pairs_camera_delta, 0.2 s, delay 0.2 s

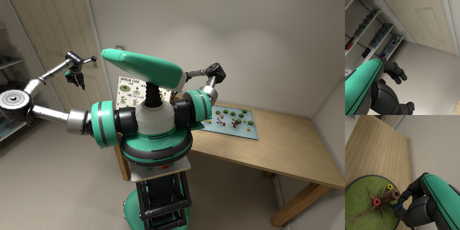R 21 -191 1407, 0 75 66, -77 -42 48, 1, tips 16 36 124, 17 58 125, 7 45 63, -10 43 56, -22 42 51. L -556 -177 983, -4 77 63, 74 44 -50, 45, tips 15 -16 124, 24 -76 125, 6 -77 125, -10 -40 66, -21 -39 59. Base. Camera 835, 3 -77 -63

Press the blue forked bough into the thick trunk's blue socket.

R: position x=+0 y=+1 z=+0 rotation rx=-0.2 ry=+0.0 rz=-0.1 grip=-1 thumb thumb_x=+2 thumb_y=+11 thumb_z=-3 index index_x=+1 index_y=-11 index_z=-4 middle middle_x=+0 middle_y=+0 middle_z=+0 ring ring_x=+0 ring_y=+0 ring_z=+0 little little_x=+0 little_y=+0 little_z=+0 | L: position x=+0 y=+0 z=+0 grip=+1 thumb thumb_x=+0 thumb_y=+0 thumb_z=+0 index index_x=+0 index_y=+0 index_z=+0 ring ring_x=+0 ring_y=+0 ring_z=+0 little little_x=+0 little_y=+0 little_z=+0 | base forward=+0 left=+0 turn_left=+0.0
